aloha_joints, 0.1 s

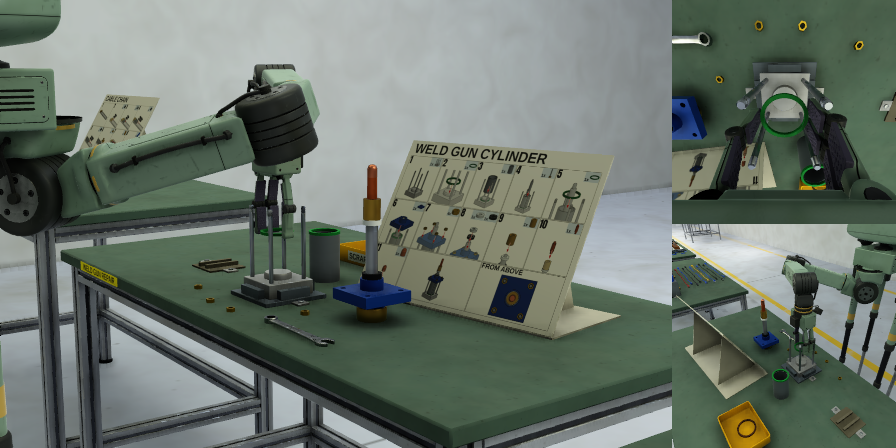R joints 49 105 -78 111 -72 96 -115, 662 69 127, 0 -1 -100, 1 100 -1, 58. Torso joints 569. Base. Camera -193 -1353 408, 56 81 -17, 82 -57 0
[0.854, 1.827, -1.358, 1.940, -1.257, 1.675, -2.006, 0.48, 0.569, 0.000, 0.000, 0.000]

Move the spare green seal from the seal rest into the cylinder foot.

[0.859, 1.773, -1.430, 1.984, -1.332, 1.617, -1.990, 0.45, 0.569, 0.000, 0.000, 0.000]
